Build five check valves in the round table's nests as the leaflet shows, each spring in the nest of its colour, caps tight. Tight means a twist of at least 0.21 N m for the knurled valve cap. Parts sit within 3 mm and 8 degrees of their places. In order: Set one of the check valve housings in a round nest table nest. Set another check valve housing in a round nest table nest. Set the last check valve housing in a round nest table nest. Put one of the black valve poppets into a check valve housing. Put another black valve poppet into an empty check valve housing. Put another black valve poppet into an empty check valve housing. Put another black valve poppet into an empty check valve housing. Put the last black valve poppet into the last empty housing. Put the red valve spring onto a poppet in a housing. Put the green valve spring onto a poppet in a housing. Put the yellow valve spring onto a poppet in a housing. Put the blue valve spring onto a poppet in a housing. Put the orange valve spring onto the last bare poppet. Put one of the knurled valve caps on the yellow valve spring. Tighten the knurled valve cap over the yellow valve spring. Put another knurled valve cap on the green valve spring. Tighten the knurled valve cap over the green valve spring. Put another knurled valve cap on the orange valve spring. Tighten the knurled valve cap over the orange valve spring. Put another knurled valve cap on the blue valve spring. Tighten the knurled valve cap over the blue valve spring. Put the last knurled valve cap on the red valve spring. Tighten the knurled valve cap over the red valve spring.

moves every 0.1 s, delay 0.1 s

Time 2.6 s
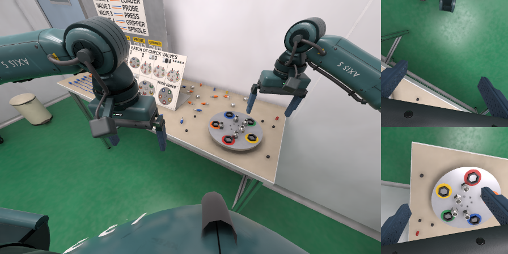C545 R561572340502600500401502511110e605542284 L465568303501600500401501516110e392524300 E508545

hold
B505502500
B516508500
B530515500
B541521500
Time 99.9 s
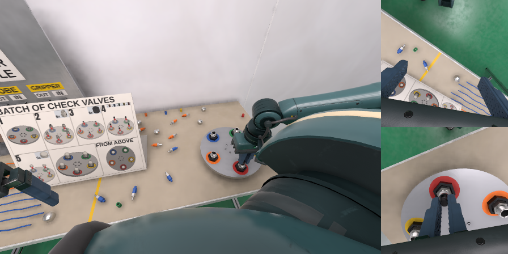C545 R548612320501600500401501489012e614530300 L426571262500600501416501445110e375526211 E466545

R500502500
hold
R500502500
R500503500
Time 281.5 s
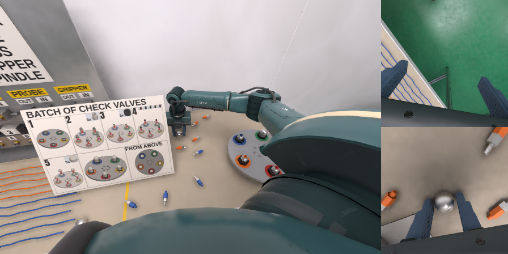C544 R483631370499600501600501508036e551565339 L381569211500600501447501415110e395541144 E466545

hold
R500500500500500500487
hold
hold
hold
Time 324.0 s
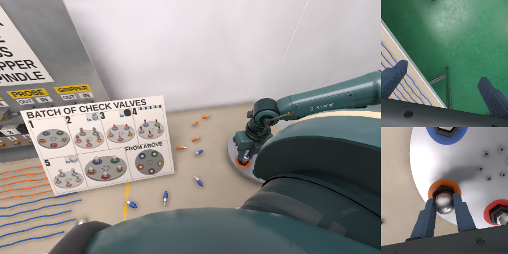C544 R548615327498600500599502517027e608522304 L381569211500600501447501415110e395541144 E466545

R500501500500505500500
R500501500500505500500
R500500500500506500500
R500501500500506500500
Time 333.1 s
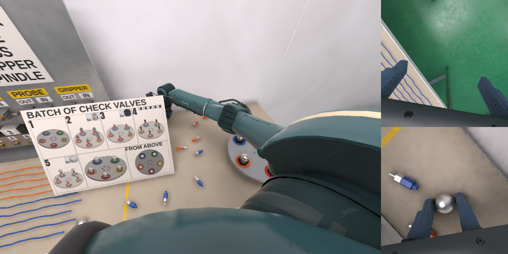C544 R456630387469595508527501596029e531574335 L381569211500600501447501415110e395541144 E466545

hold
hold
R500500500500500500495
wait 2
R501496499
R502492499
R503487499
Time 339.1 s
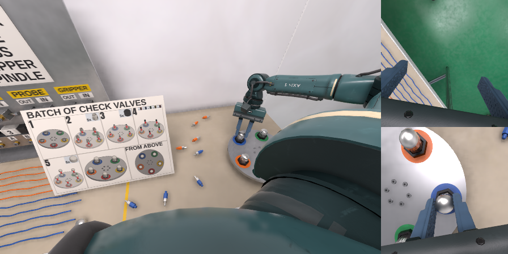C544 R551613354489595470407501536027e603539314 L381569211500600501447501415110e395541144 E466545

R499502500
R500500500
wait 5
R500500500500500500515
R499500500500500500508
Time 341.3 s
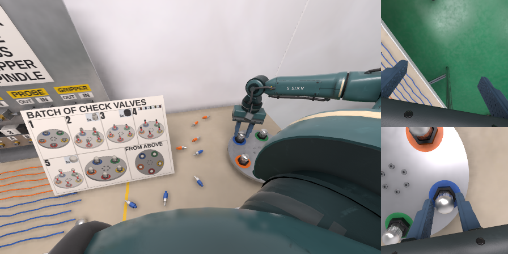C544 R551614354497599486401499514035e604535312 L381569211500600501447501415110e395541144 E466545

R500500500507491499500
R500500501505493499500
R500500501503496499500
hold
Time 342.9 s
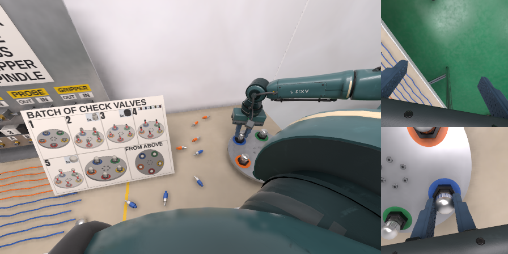C544 R551614354501600499401501512027e605532310 L381569211500600501447501415110e395541144 E466545

R501503501500529500500
R501503501500529500500
R501502500500530500500
R501502500500530500500
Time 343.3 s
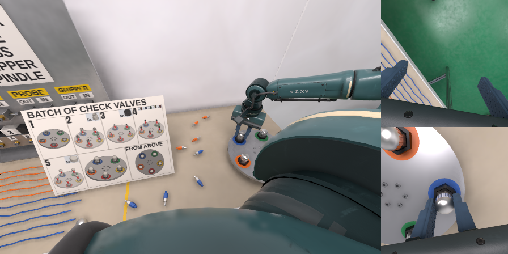C544 R552611352501600499415501553027e606528308 L381566210500600501447501415110e395538143 E466545

R501503500500530500500
R501503500500530500500
R501502500500530500500
R501502500499530500500
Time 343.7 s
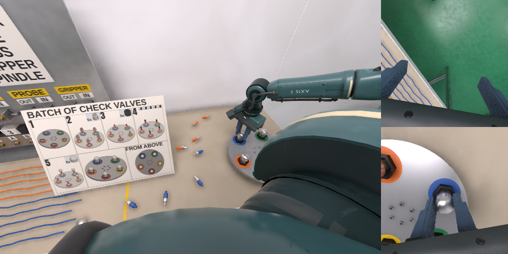C544 R552611352500600499447501584027e606528308 L381566210500600501447501415110e395538143 E466545

R501503500499530499500
R501503500500530499500
R501502500500530500500
R501503500500529500500
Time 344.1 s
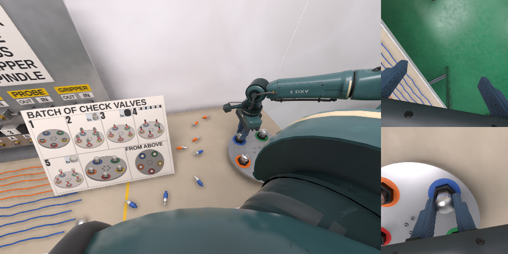C544 R552611352499600499488501599027e606528308 L381566210500600501447501415110e395538143 E466545

R501503500500529500500
R501503500500530500500
R501502500499531500500
R501503500499530500500
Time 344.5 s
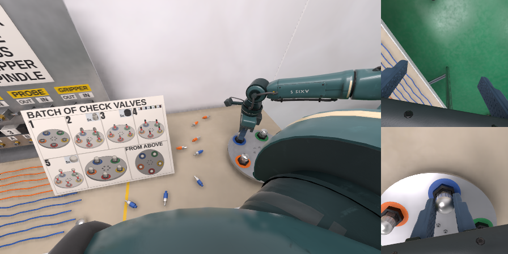C544 R552611352499600499532501595027e606528308 L381566210500600501447501415110e395538143 E466545

R501503500500530500500
R501503499500530500500
R501502499500530500500
R501503499499530500500
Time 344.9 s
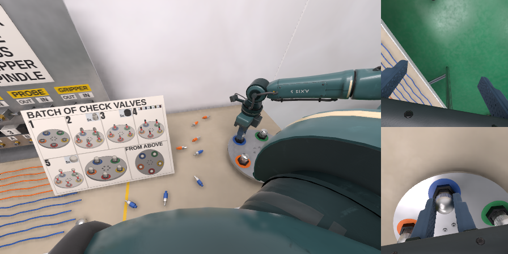C544 R552611352498600500570502572027e606528308 L381566210500600501447501415110e395538143 E466545

R500503499499530500500
R500503499499530499500
R500502499500530500500
R500502499500530500500
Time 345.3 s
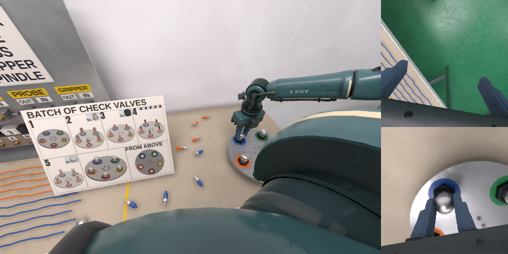C544 R551614354498600500594501535027e605532311 L381569211500600501447501415110e395541144 E466545

R500503499499529500500
R500503499499529500500
R500502499500530500500
R500502499500530500500
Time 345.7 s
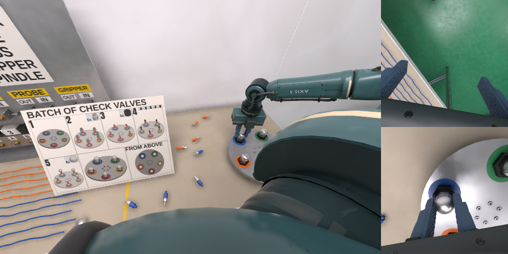C544 R551614354499600501600502492027e605532311 L381569211500600501447501415110e395541144 E466545

R500503499499530501500
R500503499499530501500
R500502499500530500500
R500502499500530500500
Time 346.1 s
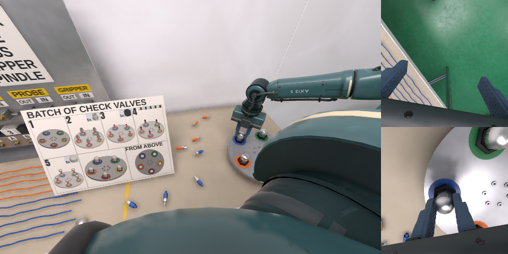C544 R551614354498600501586502449027e605531311 L381569211500600501447501415110e395541145 E466545

R500503499500529500500
R500503500499529500500
R500502500499530500500
R500502500500530500500
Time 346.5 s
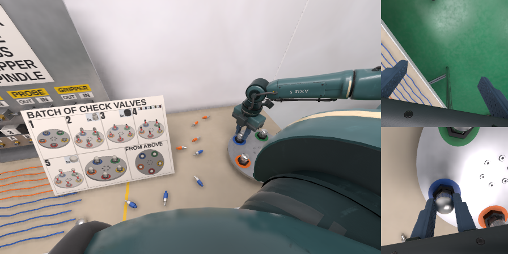C544 R552611352499600502560502420027e606528308 L381566210500600501447501415110e395538143 E466545

R500503500500530500500
R500503500500529500500
R500502500500530500500
R500502500500530501500
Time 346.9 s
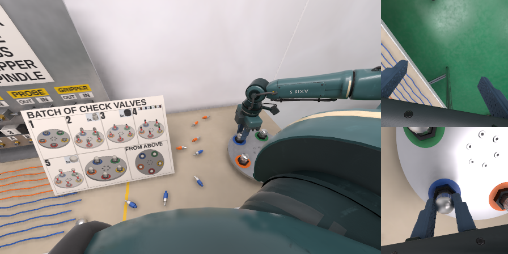C544 R552611352500600502515502401027e606528308 L381566210500600501447501415110e395538143 E466545

R500503500500527501500
R500503500500516500500
R500503500500506500500
hold
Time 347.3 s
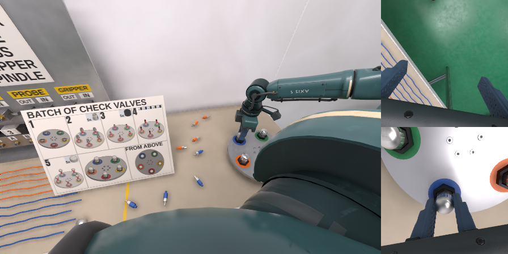C544 R552611352500600502484502401027e606528308 L381566210500600501447501415110e395538143 E466545

hold
R500500500
hold
hold
hold
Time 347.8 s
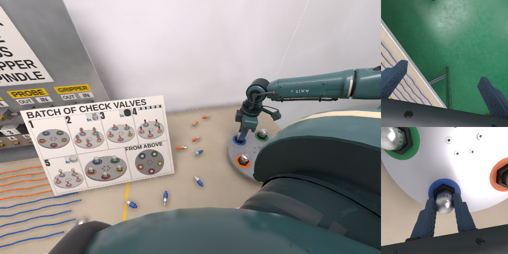C544 R551614354500600502483501401027e605531310 L381569211500600501447501415110e395541144 E466545

R500500500500500500515
R500500500500500500508
hold
hold
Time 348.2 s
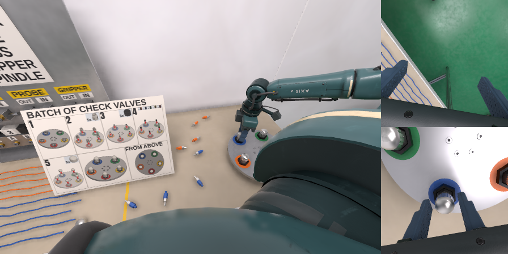C544 R551614354500600502483502401042e605531310 L381569211500600501447501415110e395541144 E466545

hold
hold
hold
hold
hold
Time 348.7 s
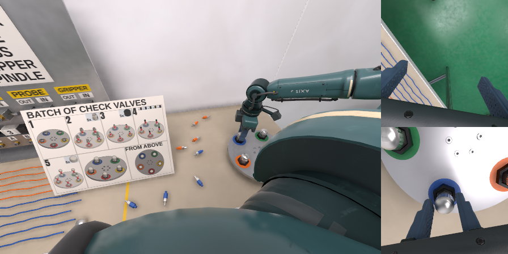C544 R551614354500600502483502401035e605531310 L381569211500600501447501415110e395541144 E466545

R500501500
R500501500500497500500
R500501500500479500500
R500500500500459500500
R500500500500448500500
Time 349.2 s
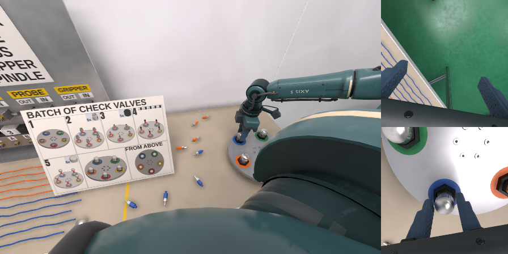C544 R551615354500600502505502400035e605531310 L381569211500600501447501415110e395541144 E466545

R500500500501446500500
R499500500501446500500
R500500500500445500500
R500500500500446500500
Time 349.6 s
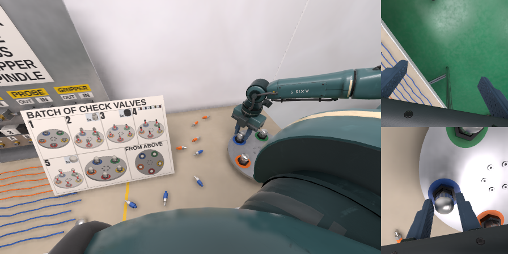C544 R551615354498600502568502427035e605531310 L381569211500600501447501415110e395541144 E466545

R500500501501446500500
R500500500501445500500
R500500500500446499500
R500500500500446500500
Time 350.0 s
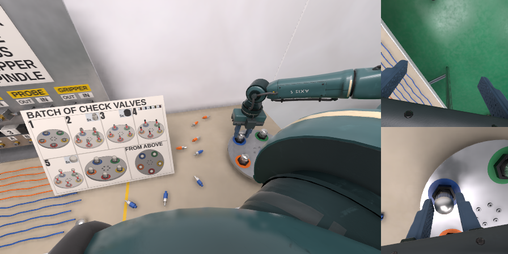C544 R551615353498600500599502510035e605531311 L381569211500600501447501415110e395541144 E466545

R500500500500445500500
R500500500500446500500
R500500500500446500500
R500500500500445500500
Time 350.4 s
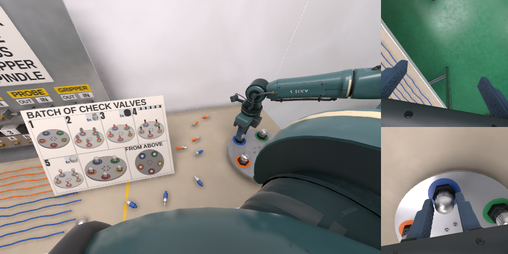C544 R551615354499600499561502579035e605531311 L381569211500600501447501415110e395541144 E466545

R500500500501446500500
R500500500500445500500
R500500500500445500500
R500500500500446500500
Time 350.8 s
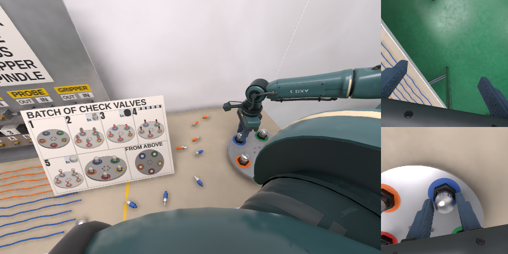C544 R551615354500600498484502599035e605531311 L381569211500600501447501415110e395541144 E466545

R501500500500446500500
R500500500500446500500
R500500500500446500500
R500500500500446500500
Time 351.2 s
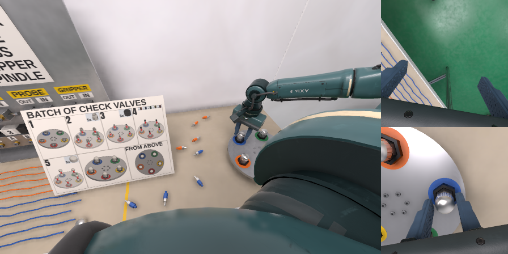C544 R551615354501600499423501564035e605530311 L381569211500600501447501415110e395541144 E466545

R500500500500446500500
R500500500500446500500
R500500500500448500500
R500500500500466500500
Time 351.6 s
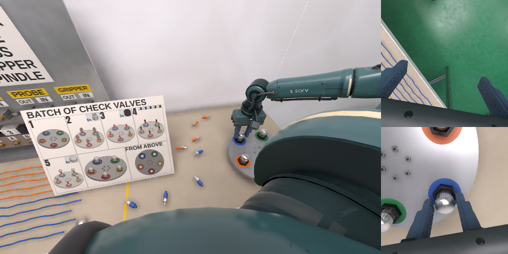C544 R551615354501600500402501478035e605530311 L381569211500600501447501415110e395541144 E466545

R500500500500487500500
hold
hold
R500500500500501500488
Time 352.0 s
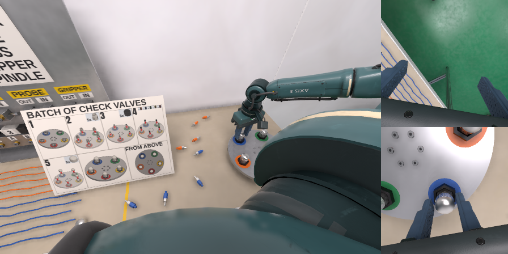C544 R551615354501600500409501458035e605530311 L381569211500600501447501415110e395541144 E466545

hold
hold
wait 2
R501500500500500500495
hold
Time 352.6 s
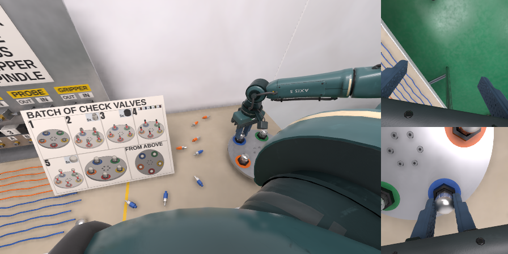C544 R551615354501600500409501459027e605530311 L381569211500600501447501415110e395541144 E466545

hold
R500501500500507500500
R500502500500523500500
R500502500500535500500
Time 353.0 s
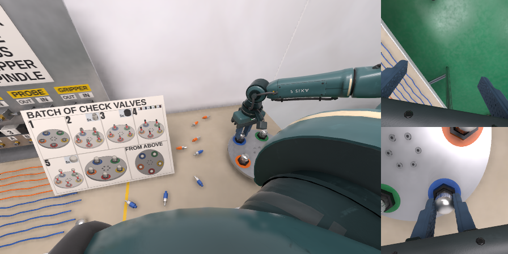C544 R551615354501600500406501467027e605530311 L381569211500600501447501415110e395541144 E466545

R501503500500538500500
R501503500500540500500
R501502500500540500500
R501502500500539500500
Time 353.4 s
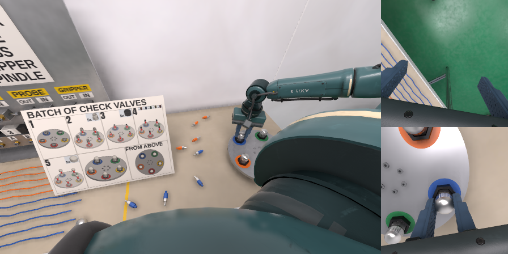C544 R552611352501600500403501524027e606526309 L381566210500600501447501415110e395538143 E466545

R500502500500539500500
R501503500499540500500
R501502500499540500500
R501502500500540500500
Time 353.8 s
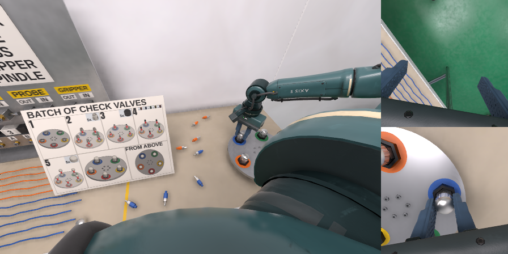C544 R551615354500600499432501574027e605530311 L381570211500600501447501415110e395541145 E466545

R501502500500539500500
R501503500500539500500
R501502500500540500500
R501502500499540500500
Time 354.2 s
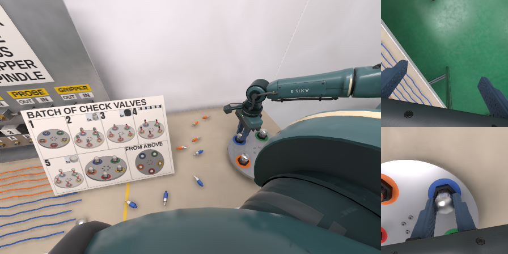C544 R551615354499600499484501599027e605530311 L381570211500600501447501415110e395541145 E466545

R501502500499540500500
R500503500500539499500
R500502500500539499500
R501502500500539500500
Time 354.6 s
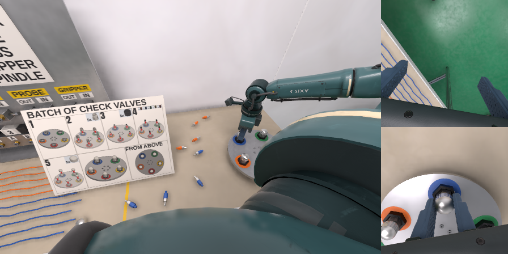C544 R551615354499600499542501591027e605530311 L381570211500600501447501415110e395541145 E466545

R501502500500540500500
R501503500500540500500
R501502500500539500500
R501502500500540500500
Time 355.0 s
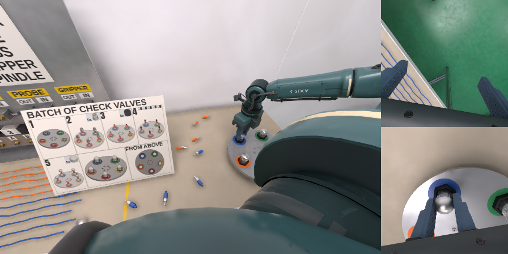C544 R551615354498600500585502552027e605530311 L381570211500600501447501415110e395541145 E466545

R500502500500540500500
R500503500500540500500
R501502500500540500500
R501502500500540500500
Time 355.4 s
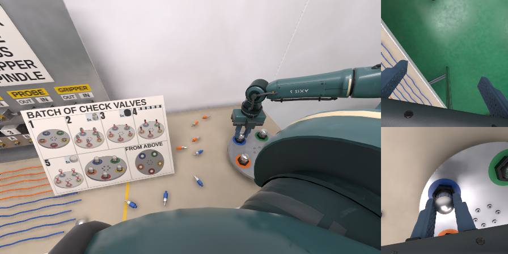C544 R551615354498600501600502504027e605530311 L381569211500600501447501415110e395541145 E466545

R500502500500540500500
R500503500500539500500
R500502500500540500500
R501502500499540500500
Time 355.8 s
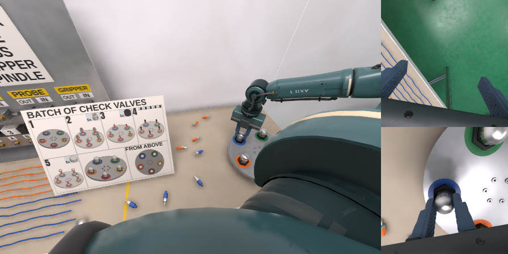C544 R551615354499600502585502448027e605530311 L381569211500600501447501415110e395541145 E466545

R500502500500539500500
R500502500500539500500
R500502500500540500500
R500503500500540500500
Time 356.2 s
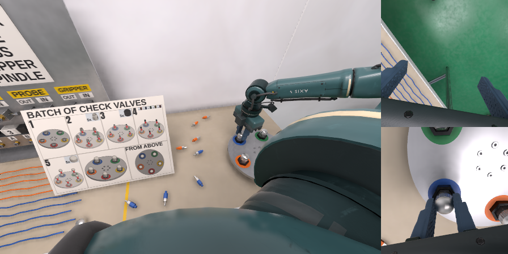C544 R551615354500600502535502406027e605530311 L381569211500600501447501415110e395541144 E466545

R500502500500539500500
R501502500500532500500
R501502500500517500500
R500502500500505500500
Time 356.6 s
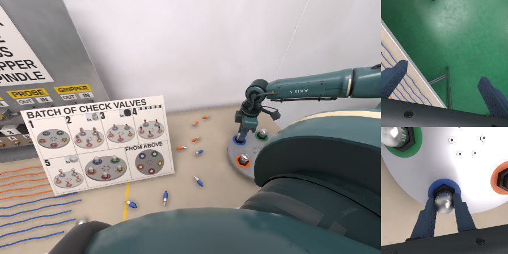C544 R551615354500600502486502401027e605530311 L381569211500600501447501415110e395541144 E466545

hold
hold
R500500500
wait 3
R500500500500500500514
R500500500500500500508
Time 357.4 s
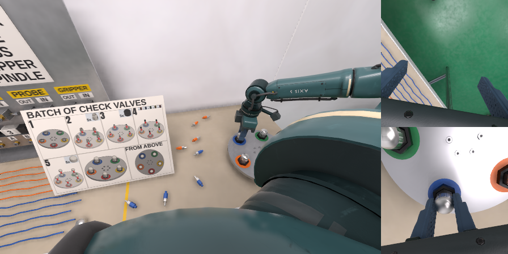C544 R551615354500600502484502401027e605530311 L381569211500600501447501415110e395541144 E466545

hold
hold
hold
R500501500
R500501500500494500500
